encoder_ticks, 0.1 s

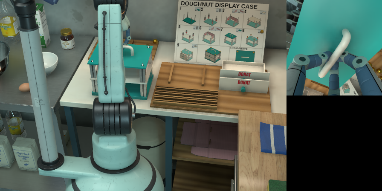R joints -11 20 90 -2 64 12, 489 90 201, -3 -2 -100, 100 -1 -3, 0, tips 0 -12 144, 5 2 145, -4 2 145. Torso joints 280. Base. Camera -945 -283 1088, 77 15 -61, 17 -99 -3
1924,2276,3077,2022,2778,2187,0,0,-12,144,5,2,145,-4,2,145,280,0,0,2048

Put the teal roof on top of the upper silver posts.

1924,2277,3077,2022,2777,2188,39,0,16,125,-29,-16,110,30,-17,109,280,0,0,2048
